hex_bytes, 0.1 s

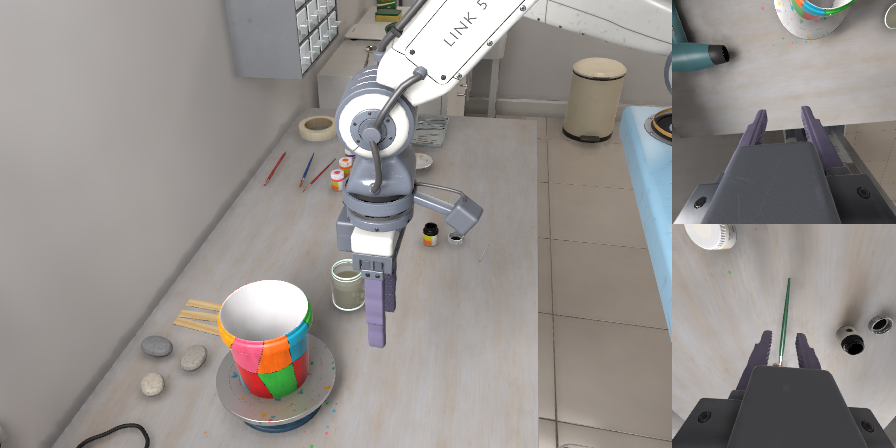R 60 679 1037, -7 99 -15, 90 0 -43, 31. L 23 456 471, 0 100 0, 27 0 96, 44. Camera 738, -4 57 82, 100 6 0

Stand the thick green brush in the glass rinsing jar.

7FB7FF82F8008008009D980080080080080080072A
